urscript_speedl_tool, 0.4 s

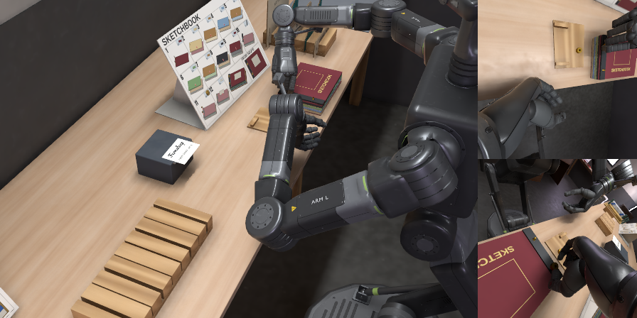R 153 961 1419, 0 100 -1, 1 -1 -100, 12, tips 18 28 106, 18 66 108, 6 44 74, -10 40 66, -21 39 59. L 216 927 1185, 83 38 41, 51 -82 -25, 18, tips 15 -30 125, 21 -64 126, 4 -63 126, -12 -64 122, -27 -66 109. Base. Camera 1016, 0 66 75, 100 0 0

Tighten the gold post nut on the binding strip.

speedl(in_tool([0.002, 0.001, 0.000, 0.00, 0.00, -0.40]), a=5) # right
rq_move(223) # right
set_thumb([0.000, 0.000, 0.000]) # right
set_index([0.000, 0.000, 0.000]) # right
set_middle([0.000, 0.000, 0.000]) # right
set_ring([0.000, 0.000, 0.000]) # right
set_little([0.000, 0.000, 0.000]) # right
speedl(in_tool([0.000, 0.001, 0.001, 0.00, 0.00, 0.00]), a=5) # left
rq_move(206) # left
set_thumb([0.000, 0.000, 0.000]) # left
set_index([0.000, 0.000, 0.000]) # left
set_middle([0.000, 0.000, 0.000]) # left
set_ring([0.000, 0.000, 0.000]) # left
set_little([0.000, 0.000, 0.000]) # left
set_base([0.000, 0.000, 0.000])
